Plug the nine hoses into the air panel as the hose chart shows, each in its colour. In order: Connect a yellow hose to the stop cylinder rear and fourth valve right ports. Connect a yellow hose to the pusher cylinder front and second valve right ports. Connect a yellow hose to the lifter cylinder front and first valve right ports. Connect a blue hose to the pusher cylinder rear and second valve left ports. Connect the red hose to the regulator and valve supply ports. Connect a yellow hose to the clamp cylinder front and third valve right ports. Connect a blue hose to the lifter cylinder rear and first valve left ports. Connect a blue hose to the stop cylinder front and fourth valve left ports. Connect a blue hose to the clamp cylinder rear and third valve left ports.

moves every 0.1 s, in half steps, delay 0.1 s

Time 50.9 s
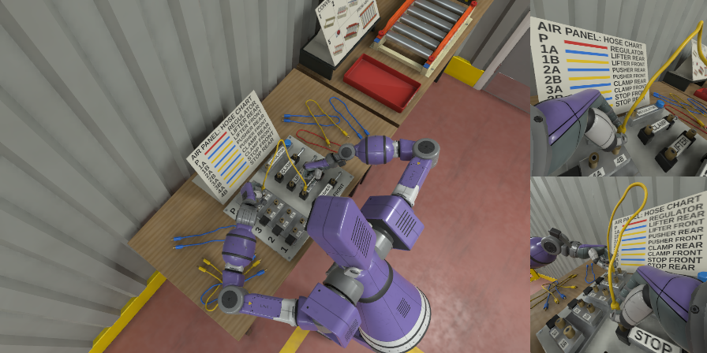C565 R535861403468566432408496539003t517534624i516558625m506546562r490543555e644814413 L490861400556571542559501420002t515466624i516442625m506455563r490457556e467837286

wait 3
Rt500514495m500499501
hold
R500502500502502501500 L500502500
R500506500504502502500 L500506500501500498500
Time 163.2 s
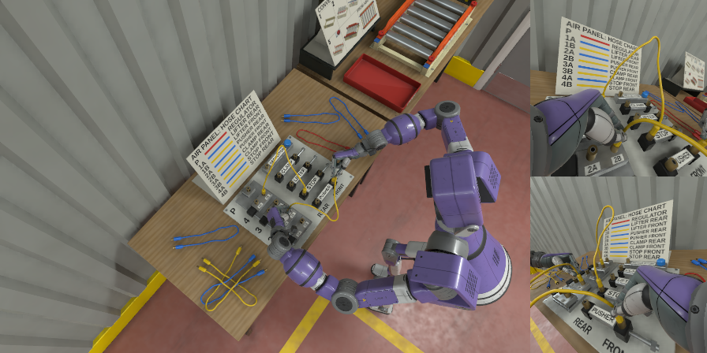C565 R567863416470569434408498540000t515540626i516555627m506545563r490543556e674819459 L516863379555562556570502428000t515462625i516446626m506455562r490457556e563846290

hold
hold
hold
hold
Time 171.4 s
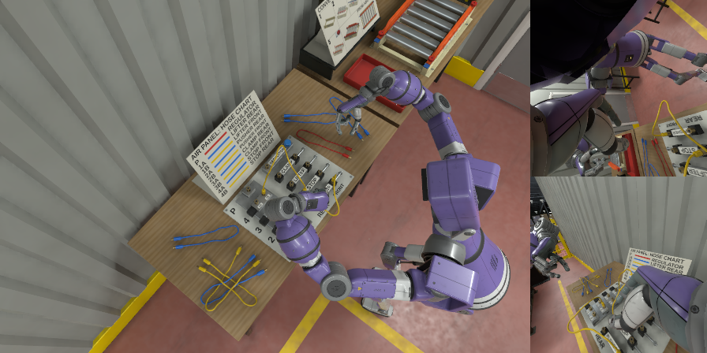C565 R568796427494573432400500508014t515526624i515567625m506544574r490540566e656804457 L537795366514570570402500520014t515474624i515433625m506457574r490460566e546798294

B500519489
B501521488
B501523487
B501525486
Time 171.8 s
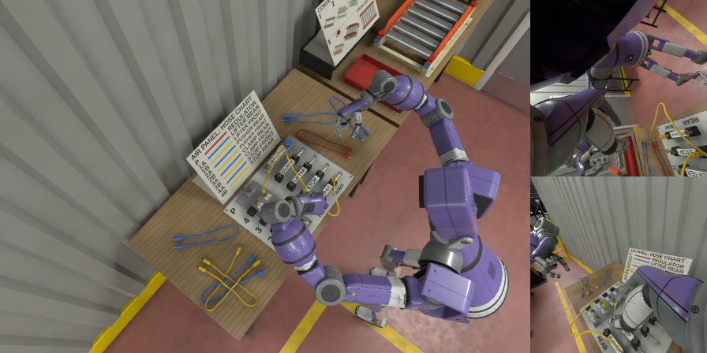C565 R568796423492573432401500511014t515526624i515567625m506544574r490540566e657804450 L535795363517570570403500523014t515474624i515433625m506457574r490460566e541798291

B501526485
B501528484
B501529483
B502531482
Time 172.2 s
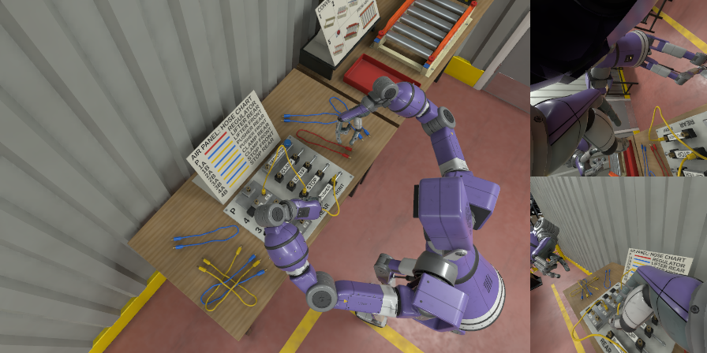C565 R567796417489573433401500516014t515526624i515567625m506544574r490540566e657804440 L532795359520570569404500527014t515474624i515433625m506457574r490460566e535798286

B502533481
B502534480
B501535479
B501536479
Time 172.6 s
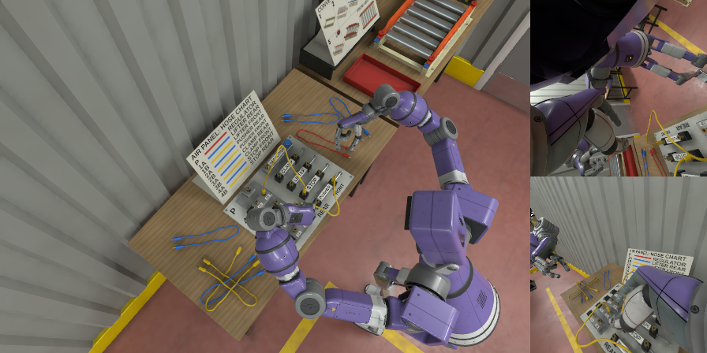C565 R565796410485573433402500521014t515526624i515567625m506544574r490540566e657804428 L527796354523570568405500532014t515474624i515433625m506457574r490460566e526798281

B502537479
B502538478
L497502501 B502539477
B502539477
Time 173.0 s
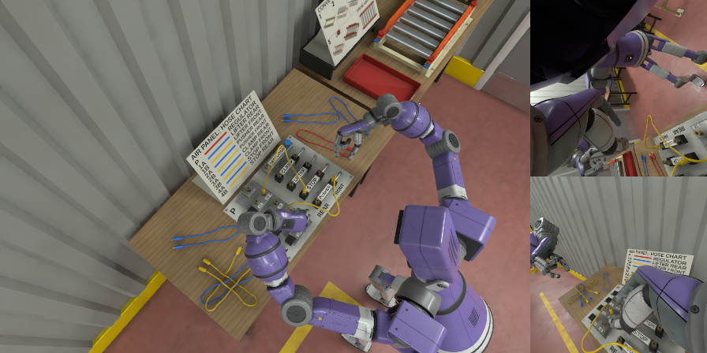C565 R563796403481573434404500528014t515526624i515567625m506544574r490540566e656804414 L521795349528570566408500538014t515474624i515433625m506457574r490460566e516798276

B502541476
B502541476
B502541476
B502541476
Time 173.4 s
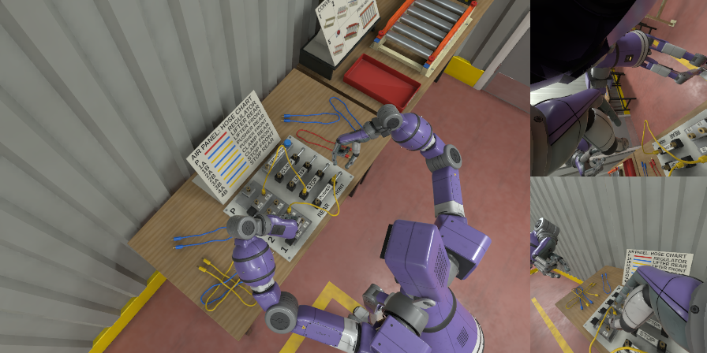C565 R561796394477573436406500534014t515526624i515567625m506544574r490540566e654804399 L515796343532570564411500545014t515474624i515433625m506457574r490460566e505798272

B502543476
B502542476
B502541476
B502541476
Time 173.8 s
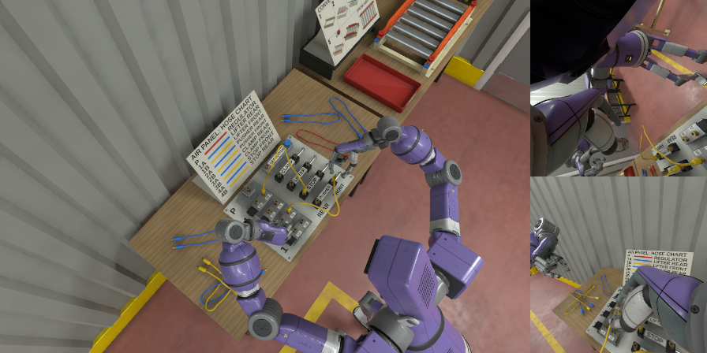C565 R557796385472573438409500541014t515526624i515567625m506544574r490540566e650804384 L508796338537569562414500551014t515474624i515433625m506457574r490460566e492798267

B502541476
B502540477
B502540477
B502539477
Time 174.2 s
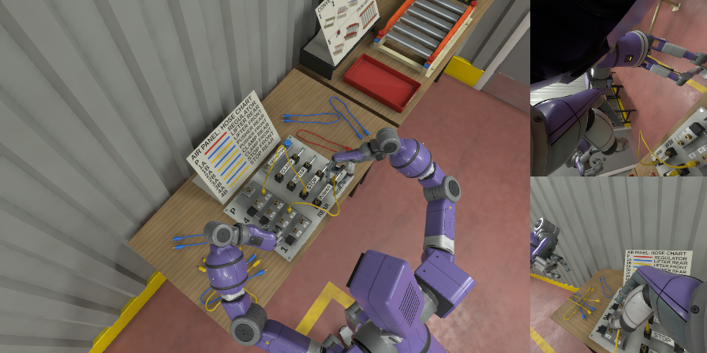C565 R553796377468573440412500547014t515526624i515567625m506544574r490540566e646804369 L500796333541569559418500557014t515474624i515433625m506457574r490460566e480798264

B502539477
B502538478
B502537479
B502535480
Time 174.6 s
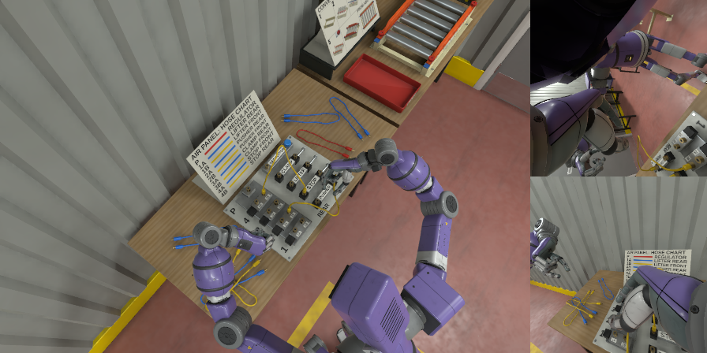C565 R549796370464573442415500553014t515526624i515567625m506544574r490540566e641804356 L493796330545570556422500562014t515474624i515433625m506457574r490460566e468798262

B502534480
R502500501 B501533480
B501533481
B501531482
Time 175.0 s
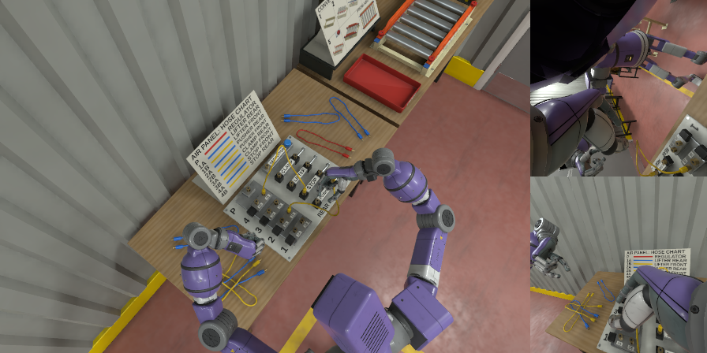C565 R544796364460573444418500558014t515526624i515567625m506544574r490540566e636804344 L487796327548570553426500567014t515474624i515433625m506457574r490460566e458798260

B501529484
B501528484
B501526485
B501523486
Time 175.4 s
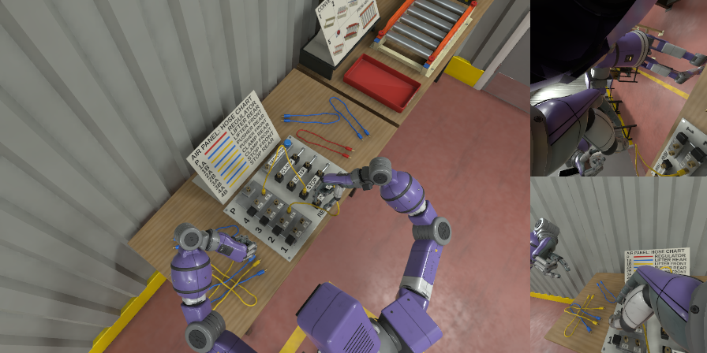C565 R540796358458573446421500562014t515526624i515567625m506544574r490540566e630804334 L481796324551570551429500571014t515474624i515433625m506457574r490460566e449798259

B501522487
B501521488
B501518490
B501516491
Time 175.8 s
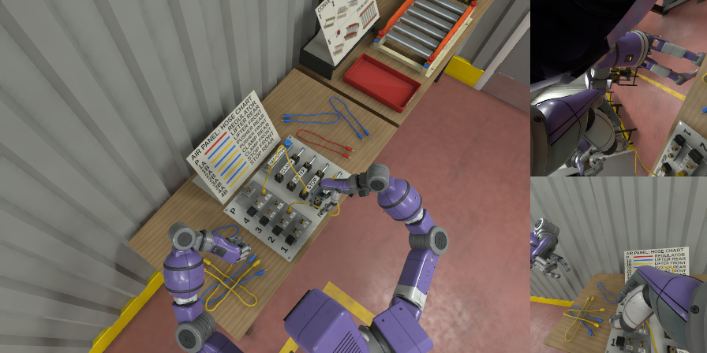C565 R537796354456573448424500565014t515526624i515567625m506544574r490540566e626804327 L476796323553569549432500573014t515474624i515433625m506457574r490460566e442798259

B501514491
B500513492
B500510494
B500508496
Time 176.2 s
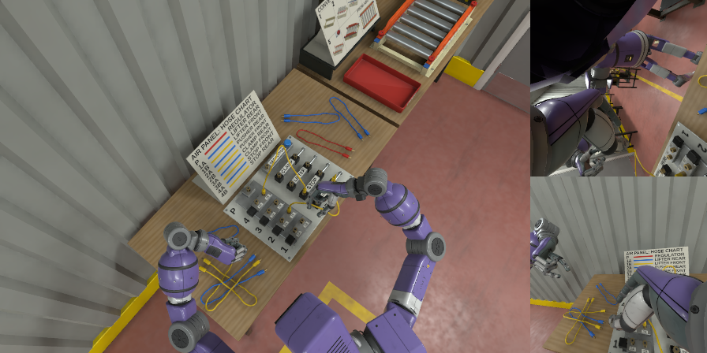C565 R535796352454573449426500567014t515526624i515567625m506544574r490540566e623804322 L473796322554569547434500575014t515474624i515433625m506457574r490460566e437798259

B500505497
B500503498
hold
hold
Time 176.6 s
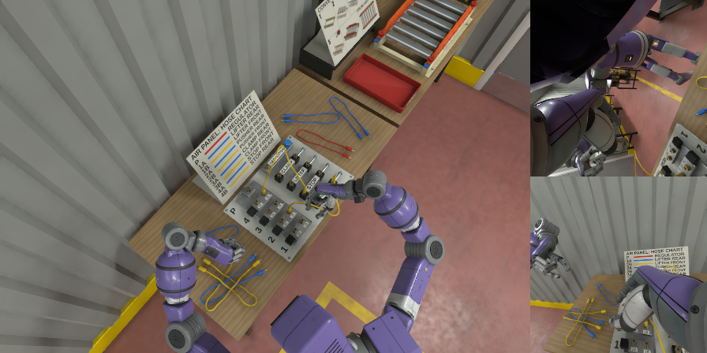C565 R534796351454573450426500568014t515526624i515567625m506544574r490540566e622804320 L472796322555569547435500576014t515474624i515433625m506457574r490460566e436798259

L500502500
L502514501
L505528503
L509552504
L511572505
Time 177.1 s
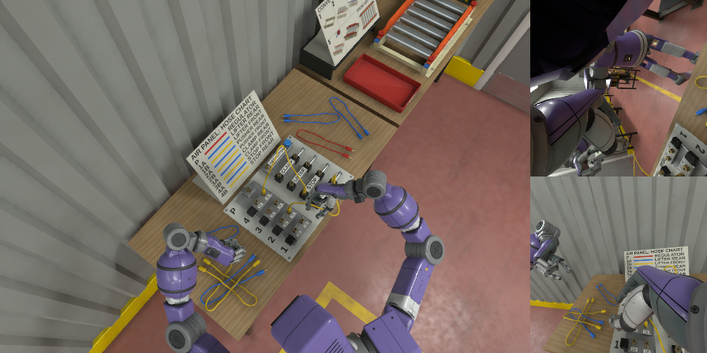C565 R534796351454573450426500568014t515526624i515567625m506544574r490540566e622804320 L473799322554570547434500576014t515474624i515433625m506457574r490460566e435800259

L512590508
R498500499 L513598509e495552484
L516600508
L516602508
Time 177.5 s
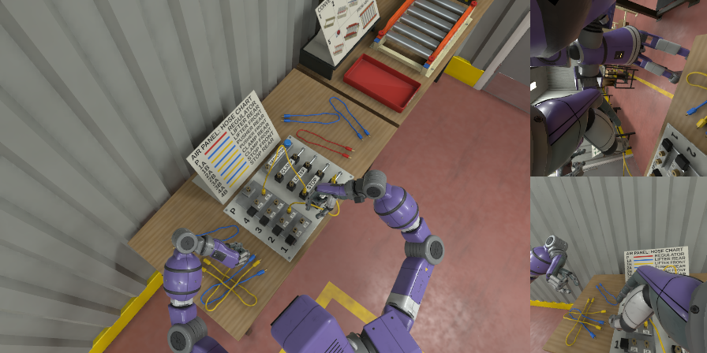C565 R534796351454573450426500568014t515526624i515567625m506544574r490540566e622804320 L476816324554569547434500575014t515474624i515433625m506457574r490460566e434811257

L516602508
L515600510500498500500
L516602508e507544490
R499500497 L514602507e509540491
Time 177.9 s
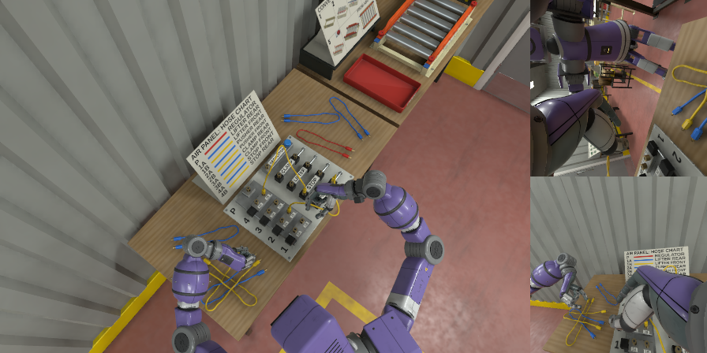C565 R534796351454573450426500568014t515526624i515567625m506544574r490540566e622804320 L479838325554569547434501575014t515474624i515433625m506457574r490460566e435823254

L511602505e512540493
L509602504
L505594503
L502588501
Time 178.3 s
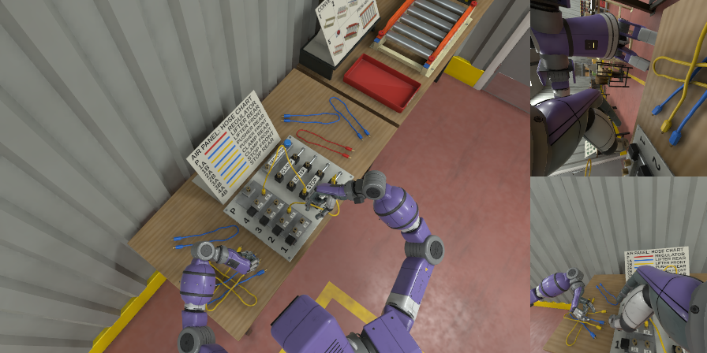C565 R534796351454573450426500568014t515526624i515567625m506544574r490540566e622804320 L482859327554569547434501575014t515474624i515433625m506457574r490460566e438831253

L500562500
L500540500
L500518500
L500506500
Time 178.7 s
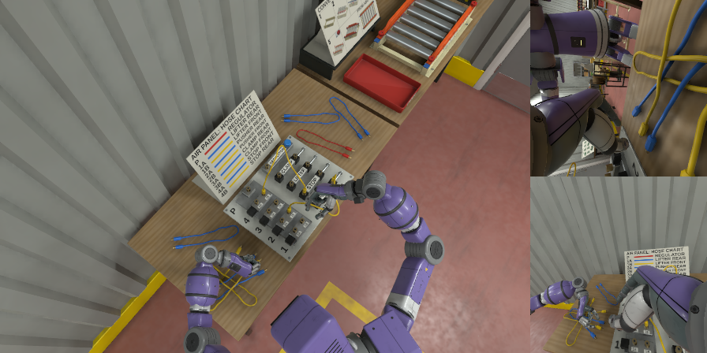C565 R534796351454573450426500568014t515526624i515567625m506544574r490540566e622804320 L482873327554569547434501575014t515474624i515433625m506457574r490460566e441837253

hold
hold
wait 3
L504506504t500495500i500504500
L509514509
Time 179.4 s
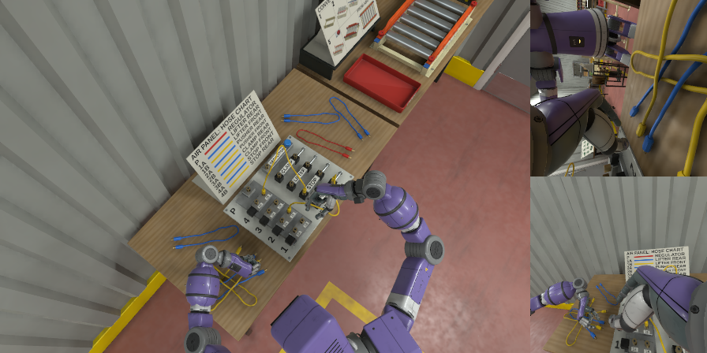C565 R534796351454573450426500568014t515526624i515567625m506544574r490540566e622804320 L482874327554569547434500575013t515474624i515433625m506457574r490460566e441837253

L517524515t500495500i500504500
L521528517502502501500t500497499i500503499
L519530516t501488497i502512497m500500498r500500498
L513528511t500497499i500503499m500499500r499500500
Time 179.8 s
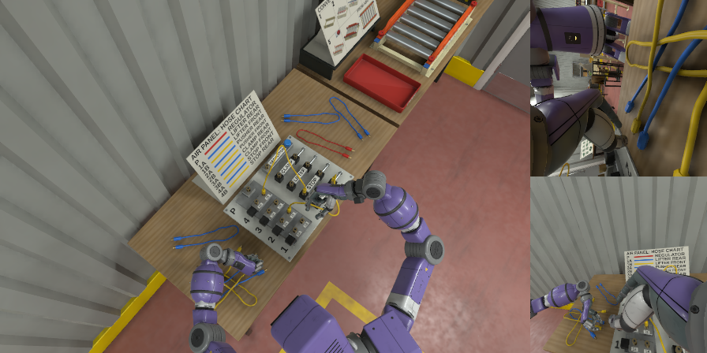C565 R534796351454573450426500568014t515526624i515567625m506544574r490540566e622804320 L485879330555569547435500576005t515468624i515438625m506457574r490460566e445838256

L504526504t501491498i501508498m500500498r500500498
L500522500t500506502i499494502m500500501r500500501
L500516500
L500510500i499494502
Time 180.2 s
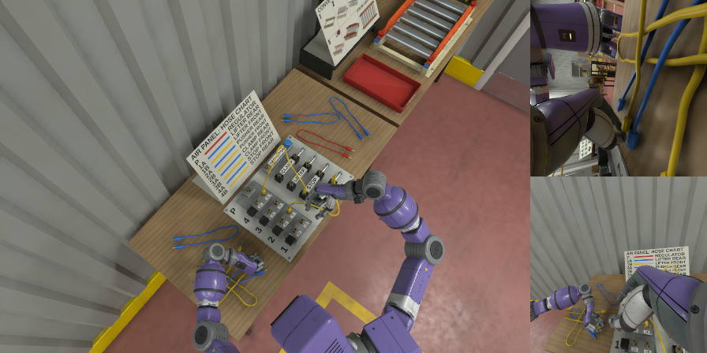C565 R534796351454573450426500568014t515526624i515567625m506544574r490540566e622804320 L486884331554569547435500576000t516463623i516443624m506457573r490460565e448840257

L500506500
Lt500501500e496494500
hold
Lt500501500
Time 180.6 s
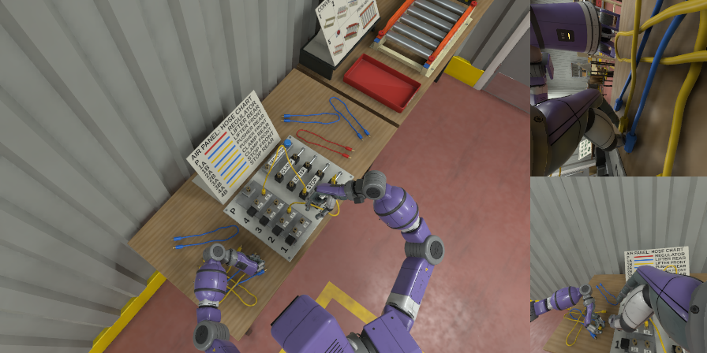C565 R534796351454573450426500568014t515526624i515567625m506544574r490540566e622804320 L486885331554569547435500576004t515467624i516439625m506456574r490460566e448840257

hold
hold
hold
hold
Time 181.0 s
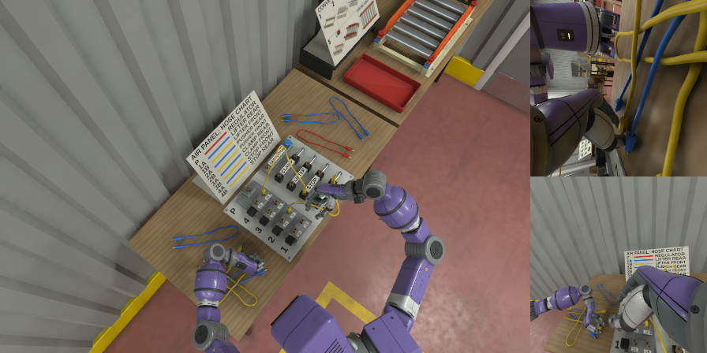C565 R534796351454573450426500568014t515526624i515567625m506544574r490540566e622804320 L486885331554569547435500576005t515468624i516439625m506456574r490460566e447840257

L499500502499498502500t500495500i501505500
L501498503
Lt500495500i500505500
L500500500t500495500i500505500
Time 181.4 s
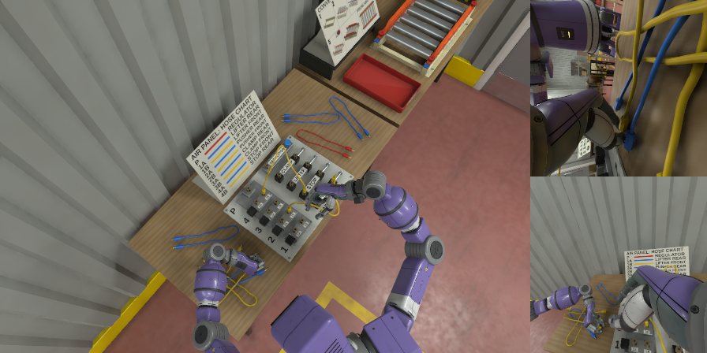C565 R534796351454573450426500568014t515526624i515567625m506544574r490540566e622804320 L486885331553570548434499575000t515464624i516443626m506456574r490460566e447839257

Lt500495500i500505500
Lt500498499i500503499
L504500500t501494498i501507497m500500499r500500499
L508498502t501492497i502509496m500500497r500500497
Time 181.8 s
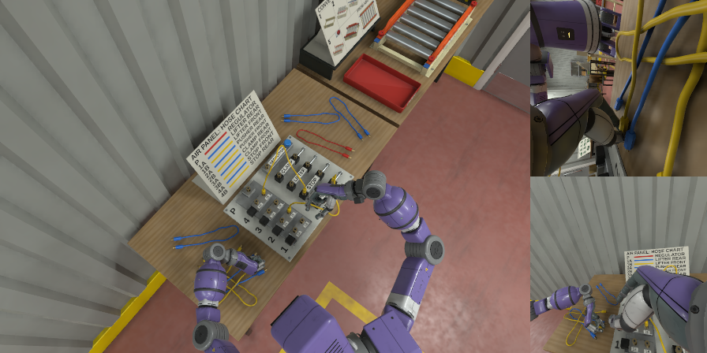C565 R534796351454573450426500568014t515526624i515567625m506544574r490540566e622804320 L486885331553570548434499575000t515463625i516444626m506456574r490460566e447839257

L513498504t501491497i501509497
L520498505t501492498i501507498m500500497r500500497
L524500505m500500497r500500497
L524500505t501493498m500500497
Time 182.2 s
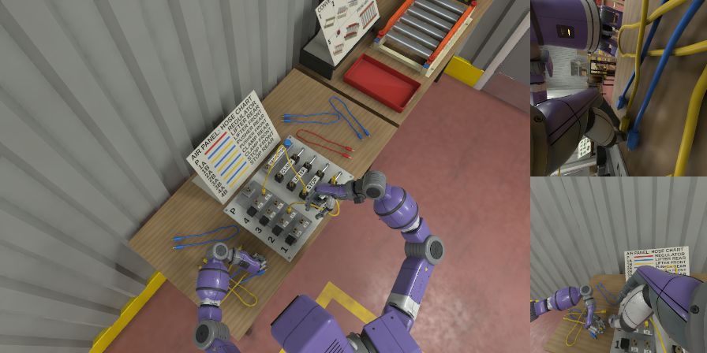C565 R534796351454573450426500568014t515526624i515567625m506544574r490540566e622804320 L490885332553570548434499575000t515462624i516445626m506456571r490460563e448840258

L521500506m500500497r500500497
L518500504
L513500502m500500497r500499498
hold
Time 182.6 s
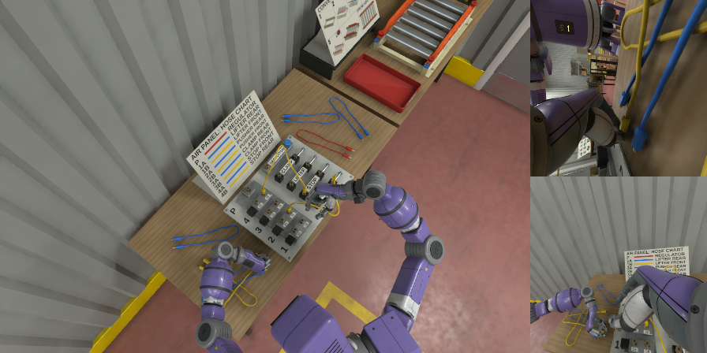C565 R534796351454573450426500568014t515526624i515567625m506544574r490540566e622804320 L494885333553570548434499575000t515462625i516445626m507456568r490460559e450841259

hold
hold
L500500500498500499500t500497499i500503499
L500498500t500499500i500500501
L500496500t500501500i500499500
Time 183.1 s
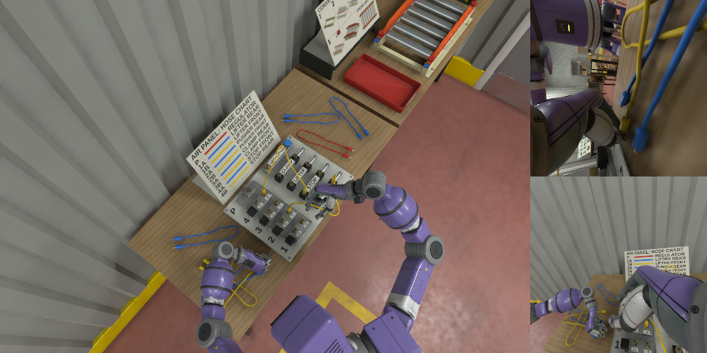C565 R534796351454573450426500568014t515526624i515567625m506544574r490540566e622804320 L494885333554570547434500575000t515462625i516445626m507456566r490459559e450841259

L498494499t500502500i500499500
L495488497501504498500t500503500i500498499
L489480495501508498500t500503500i499494500
L482468491500512500500t500508500i498488500m500500504r500501503
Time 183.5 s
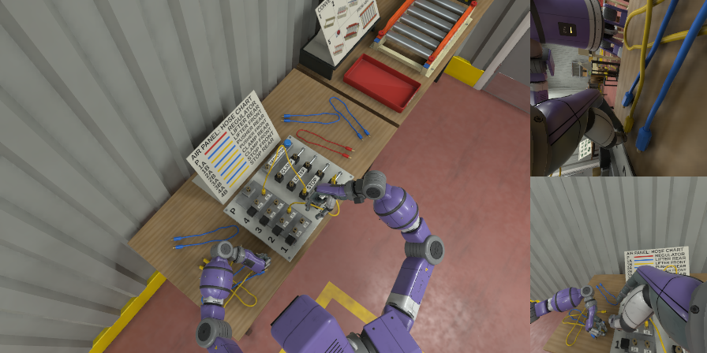C565 R534796351454573450426500568014t515526624i515567625m506544574r490540566e622804320 L493883332555570546435500576000t515464625i516447626m507456566r490459559e450840259

L477458488500516500500t500509500i498484500m500500506r500501505
L478462487500516500500t500507500m500500506r500501506
L484472492500512500500i500495499m500500505
L491486496500508500500m500500502r500500503
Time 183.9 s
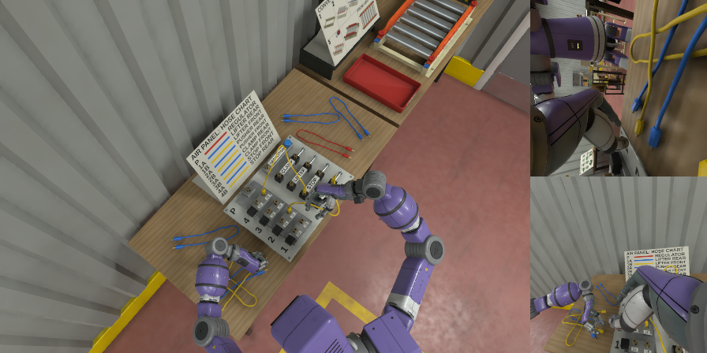C565 R534796351454573450426500568014t515526624i515567625m506544574r490540566e622804320 L489875330559569541443500582013t515473625i515432626m507456572r490460564e448836260

Lm500500502
hold
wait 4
L499506497500494500500
L499514497500490500500
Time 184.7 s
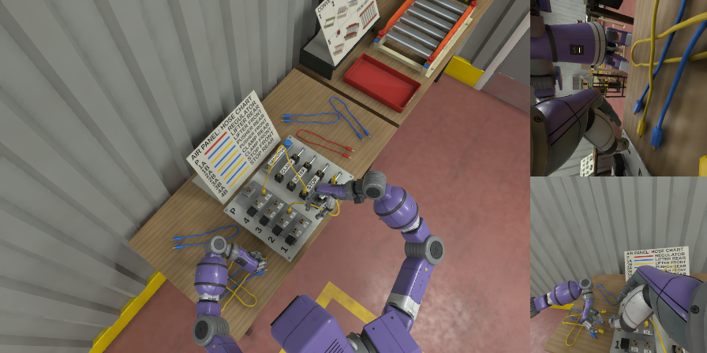C565 R534796351454573450426500568014t515526624i515567625m506544574r490540566e622804320 L489874329560569539445500584014t515474625i515433626m507457574r490460566e448835261

L496526494502484501500
L496532494502480501500e482520464
L496534494502482501500e485518468
L499530497502490501500
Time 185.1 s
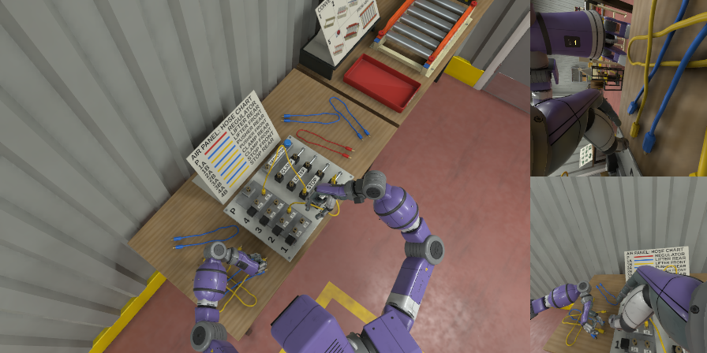C565 R534796351454573450426500568014t515526624i515567625m506544574r490540566e622804320 L488879329555570546437499577014t515473625i515433626m507457574r490460566e445839256

L499528497
L500522500500498500500
L500514500
L500510500
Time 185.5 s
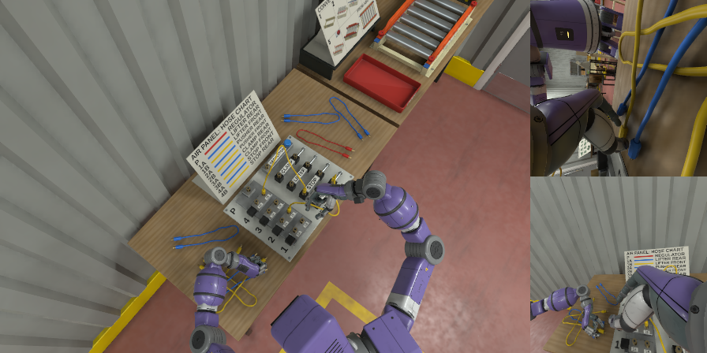C565 R534796351454573450426500568014t515526624i515567625m506544574r490540566e622803320 L488885328553569549433499574014t515473625i515433626m507457574r490460566e445841254

hold
L500504500
hold
hold
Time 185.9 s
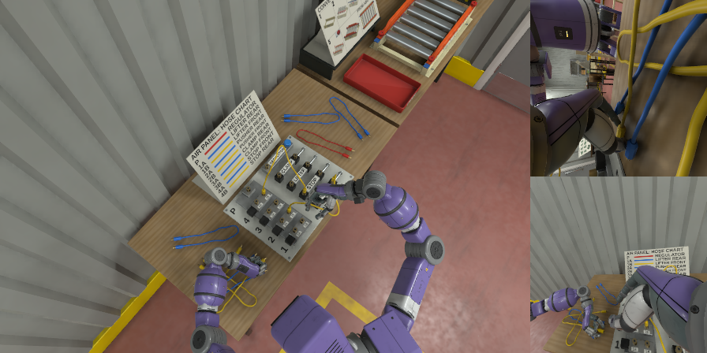C565 R534796350454573450426500568014t515526624i515567625m506544574r490540566e622803320 L488886328553569549433499574013t515473625i515433625m507457574r490460566e446842254

hold
hold
hold
L498502499t500494500i500505500
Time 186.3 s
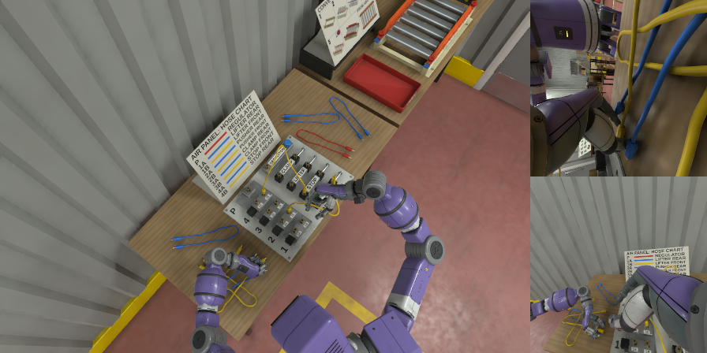C565 R534796351454573450426500568014t515526624i515567625m506544574r490540566e622803320 L488886328553569549433499574013t515473625i515433625m507457574r490460566e446842254

L498498499
Lt500494500i501506500
Lt500494500i501506500
Lt500495500i501506500
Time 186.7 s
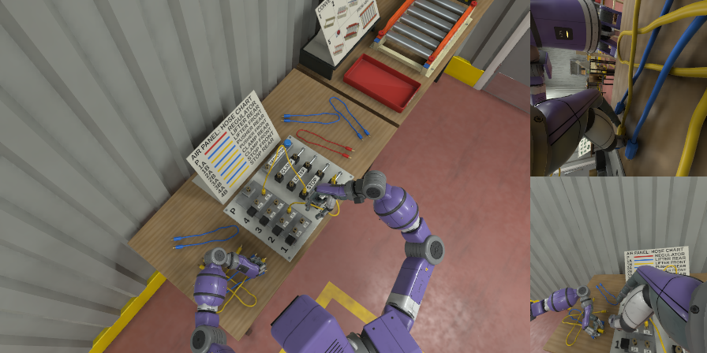C565 R534796351454573450426500568014t515526624i515567625m506544574r490540566e622804320 L488885328553569549433499574006t515468625i515438626m507457574r490460566e445841253

Li501506500
Lt501489496i502512496m500500499r500500499
Lt503478491i504522490m500500497r500500497
Lt504468485i506530484
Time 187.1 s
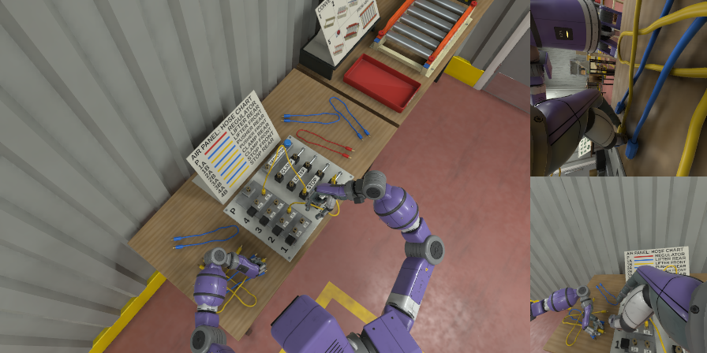C565 R534796351454573450426500568014t515526624i515567625m506544574r490540566e622803320 L488885328553569549433499574003t515466625i516440627m507456574r490460566e445841253

Lt503472488i504526487m500500497r500500497
Lt504470487i505529486m500500497r500500497
Lt503478491i503522491m500500497
Lt503482493i502518493m500500497r500500497
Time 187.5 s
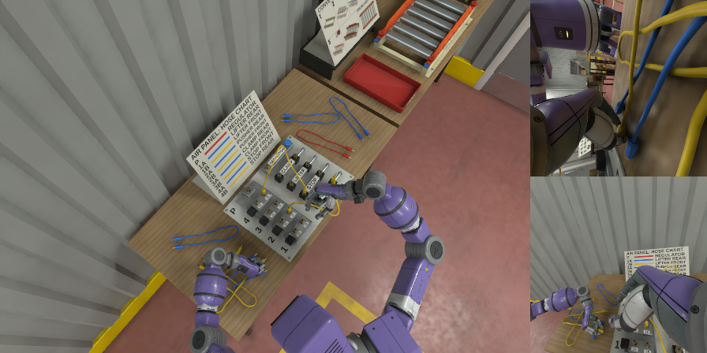C565 R534796351454573450426500568014t515526624i515567625m506544574r490540566e622803320 L488885328553569549433499574001t514465624i516441625m507456570r490460562e445841253

Lt503483494i501516494m500500497r500499497
Lt505481493i497520491m500500497
L500502500t507478492m500500497r500499497
Lt505483494i503516494m500500497
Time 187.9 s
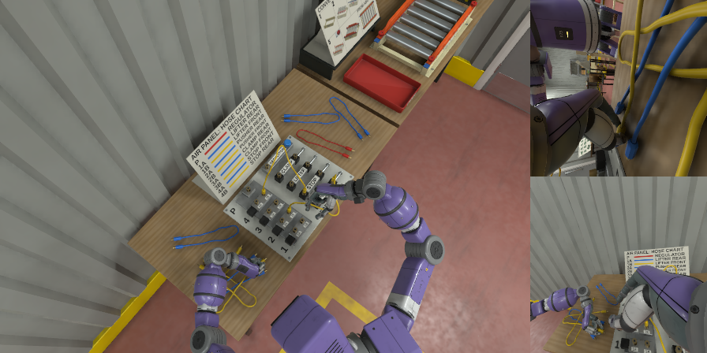C565 R534796351454573450426500568014t515526624i515567625m506544574r490540566e622804320 L487885328553569549433499574001t514465624i516441626m507456566r490459558e445841253

Lr500499498
Lm500499498
Lt502482494r500498499
L500498500
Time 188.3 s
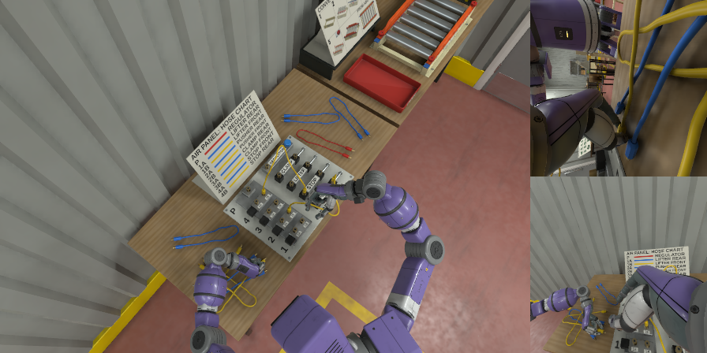C565 R534796351454573450426500568014t515526624i515567625m506544574r490540566e622803320 L488885328553569549433499574002t516465624i516441626m507456563r490458556e445841253

L500494500
L500488500
L498482499501498498500
L496476500502496496500
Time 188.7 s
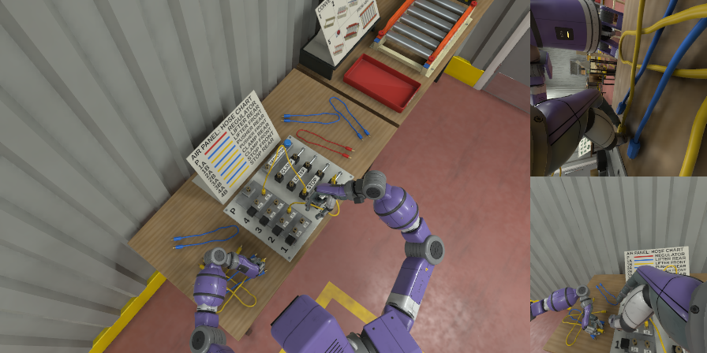C565 R534796351454573450426500568014t515526624i515567625m506544574r490540566e622803320 L488884328553569549433499574002t516465625i516441626m507455563r490457555e445841253

L494472499502494496500
L490468497503490495500
L487464496505486494500
L483460494508482493500
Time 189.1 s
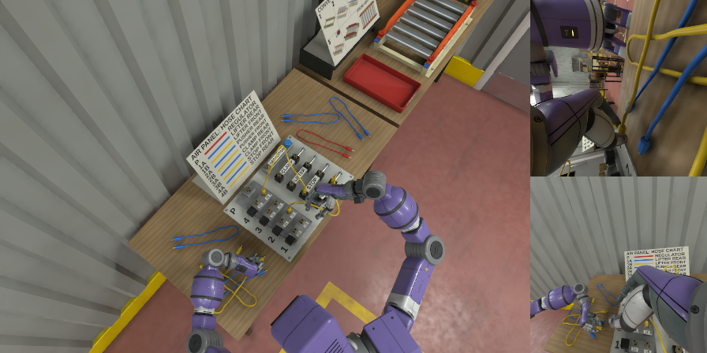C565 R534796351454573450426500568014t515526624i515567625m506544574r490540566e622803320 L486878328552567552429499571002t516465625i516441626m507455563r490457555e442841250

L481456493509478491500e468498453
L478458491511474492500t502479492i503520492
L473460491513470491500t502476490i504523490
L471462490516468490500t503472488i505526488
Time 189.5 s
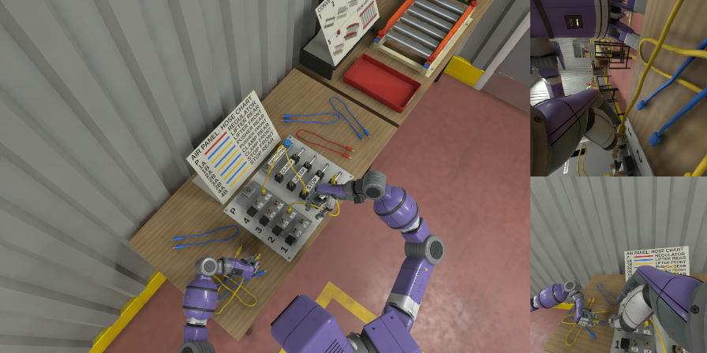C565 R534796351454573450426500568014t515526624i515567625m506544574r490540566e622804320 L482869327546561565419499559002t516465624i516441626m507455563r490457555e436841241

L470464489516468490500t504469486i506529486
L470464489518466491500t504467484i506532483
L471464490519466494500t504468485i506531484
L471464490519466494500t504467484i506532483
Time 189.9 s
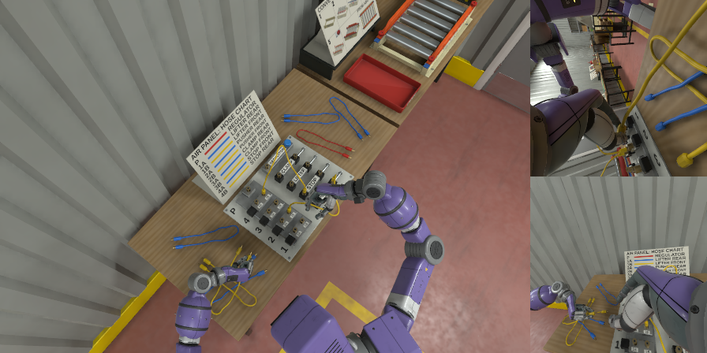C565 R534796351454573450426500568014t515526624i515567625m506544574r490540566e622804320 L475861326532550581407499537001t515465624i516442625m507455563r490457555e431842226

L471464490519468494500t504468485i506531484e486492437
L473462491521468495500i506532483
L472458493523468498500t503473489i504526488
L473456491525468499500t503480493i504520492m500499499
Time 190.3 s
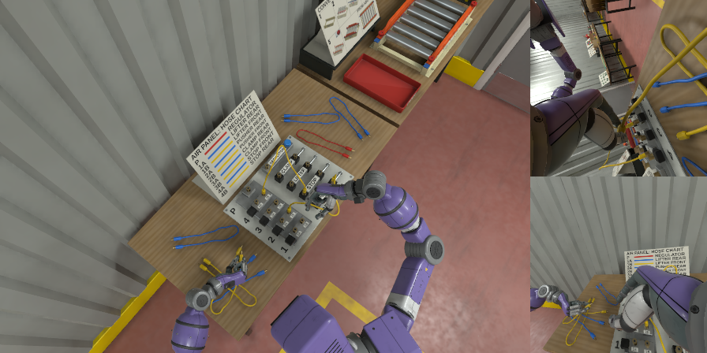C565 R534796351454573450426500568014t515526624i515567625m506544574r490540566e622804320 L468852324513537592401500514001t515465624i516442625m507455563r490457555e428841213

L472454493524470501500t502481493i503519492
L474454494524470501500t503480493i502520492
L476452495528472503500t502483494i500517493
L476450495529472505500t504481493i503518493m500501501
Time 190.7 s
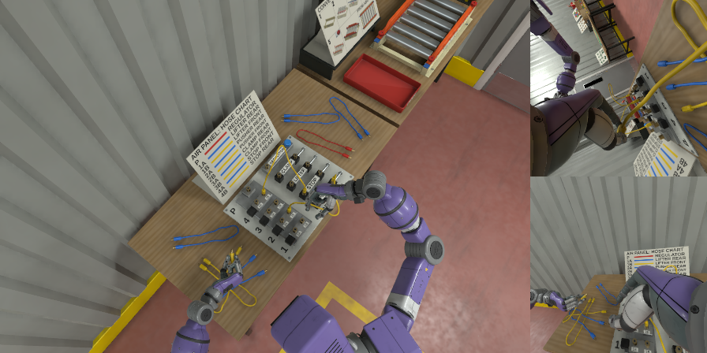C565 R534796351454573450426500568014t515526624i515567625m506544574r490540566e622804320 L462842323491521597400499491002t515465624i516441626m507454562r490457555e427837204

L478448496526476506500t504483494i502516494
L482446496528478507500t503483494
L481446497528476507500
L475444497527474509500t502480493i502519492
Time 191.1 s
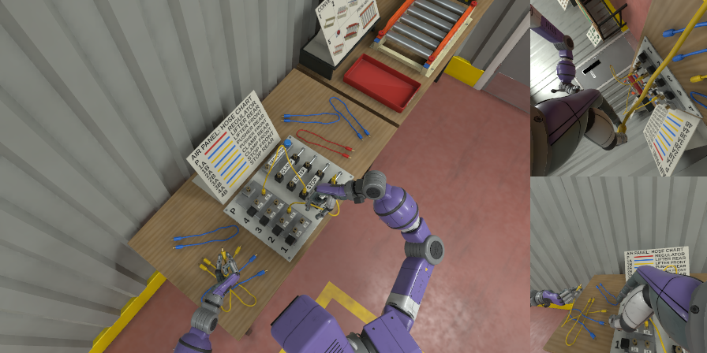C565 R534796351454573450426500568014t515526624i515567625m506544574r490540566e622804320 L457830322473500596404499473002t516465624i517441626m507455563r490457555e426836199

R497502501 L470444497526474511500t503477491i503522490
R493502501 L472440497526476511500t504474489i504525488
R488504501 L476436499522476511500t504470487i505528487e552562535
R487506500 L476432499520478510500t504474489i505524489e544548542
